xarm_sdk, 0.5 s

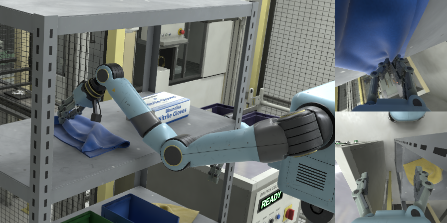R 516 -241 1100, 0 0 -100, 0 100 0, 104. L 746 381 1406, 64 20 -74, 16 91 38, 4. Camera -530 1491 2004, 58 -75 -31, -77 -64 10
right.set_servo_cartesian([515.7, -240.9, 1099.6, -180.0, -0.1, 180.0])
right.set_gripper_position(850)
left.set_servo_cartesian([746.3, 381.5, 1406.1, 152.6, 33.6, 153.8])
left.set_gripper_position(32)

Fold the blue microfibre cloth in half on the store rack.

right.set_servo_cartesian([515.7, -241.0, 1099.6, -180.0, 0.0, 180.0])
left.set_servo_cartesian([745.4, 381.8, 1419.6, 152.5, 33.5, 153.7])
left.set_gripper_position(0)
